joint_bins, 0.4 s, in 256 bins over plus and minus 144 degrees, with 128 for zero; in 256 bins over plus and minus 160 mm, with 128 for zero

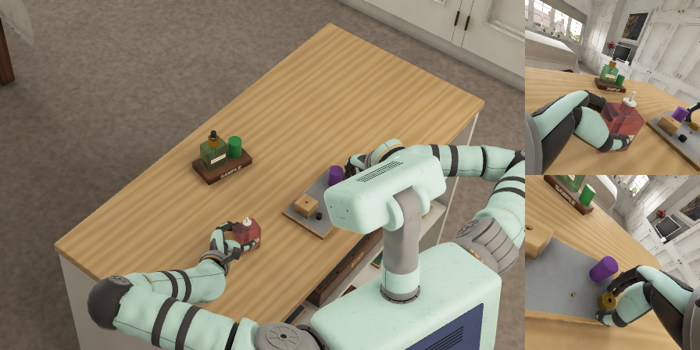R joints 48 76 -39 126 71 -92 98, 505 -281 27, 1 1 -100, 99 -17 0, 35, tips 12 15 104, 18 63 105, 3 64 105. L joints 94 62 -111 119 128 38 16, 503 34 39, 1 -92 -40, -100 -1 0, 34, tips 13 -15 104, 18 -62 105, 4 -63 105. Torso joints 170. Base. Camera -473 699 1544, 55 -39 -74, -55 -83 4

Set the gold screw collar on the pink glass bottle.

128 128 128 128 128 128 128 70 128 132 128 128 120 128 128 124 128 128 128 128 128 128 128 128 63 128 128 128 128 128 128 128 128 128 128 128 128 128
